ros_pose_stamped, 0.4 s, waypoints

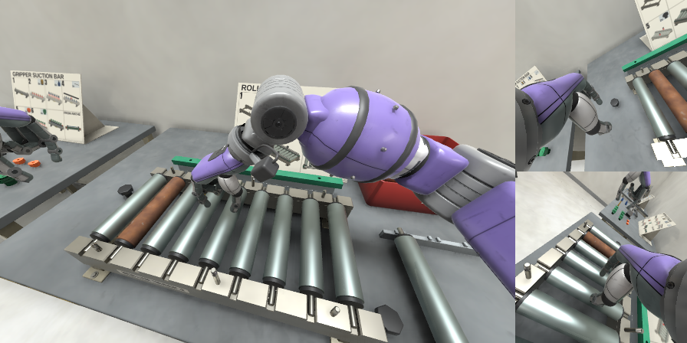R 433 77 930, 1 0 -100, 22 98 0, 27, tips 16 18 124, 15 75 126, 7 44 73, -10 41 64. L 458 405 1012, 0 0 -100, -100 0 0, 26, tips 15 -18 124, 15 -76 125, 7 -43 74, -10 -40 66. Base. Head 0 39. Camera 203 0 1203, 78 0 -63, 0 -100 0
right_pose: {position: {x: 0.4332, y: 0.0771, z: 0.9305}, orientation: {x: 0.108, y: 0.994, z: -0.002, w: 0.003}}
right_gripper: {position: 0.0266}
right_thumb: {thumb_x: 0.0157, thumb_y: 0.0180, thumb_z: 0.1244}
right_index: {index_x: 0.0154, index_y: 0.0753, index_z: 0.1257}
right_middle: {middle_x: 0.0067, middle_y: 0.0438, middle_z: 0.0728}
right_ring: {ring_x: -0.0098, ring_y: 0.0405, ring_z: 0.0644}
left_pose: {position: {x: 0.4584, y: 0.4045, z: 1.0118}, orientation: {x: 0.707, y: -0.708, z: -0.001, w: 0.001}}
left_gripper: {position: 0.0261}
left_thumb: {thumb_x: 0.0149, thumb_y: -0.0184, thumb_z: 0.1244}
left_index: {index_x: 0.0151, index_y: -0.0757, index_z: 0.1250}
left_middle: {middle_x: 0.0065, middle_y: -0.0433, middle_z: 0.0741}
left_ring: {ring_x: -0.0102, ring_y: -0.0403, ring_z: 0.0661}
base: {forward: 0.0000, left: 0.0000, turn_left: 0.000}
head: {pan: 0.001, tilt: 0.678}

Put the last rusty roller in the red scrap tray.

right_pose: {position: {x: 0.4417, y: 0.1210, z: 0.9530}, orientation: {x: 0.111, y: 0.994, z: -0.001, w: 0.002}}
right_gripper: {position: 0.0263}
right_thumb: {thumb_x: 0.0154, thumb_y: 0.0182, thumb_z: 0.1245}
right_index: {index_x: 0.0159, index_y: 0.0755, index_z: 0.1257}
right_middle: {middle_x: 0.0057, middle_y: 0.0439, middle_z: 0.0743}
right_ring: {ring_x: -0.0098, ring_y: 0.0402, ring_z: 0.0658}
left_pose: {position: {x: 0.4585, y: 0.4045, z: 1.0115}, orientation: {x: 0.707, y: -0.708, z: -0.001, w: 0.001}}
left_gripper: {position: 0.0264}
left_thumb: {thumb_x: 0.0149, thumb_y: -0.0185, thumb_z: 0.1244}
left_middle: {middle_x: 0.0065, middle_y: -0.0433, middle_z: 0.0742}
left_ring: {ring_x: -0.0102, ring_y: -0.0403, ring_z: 0.0656}
base: {forward: -0.0001, left: 0.0002, turn_left: 0.000}
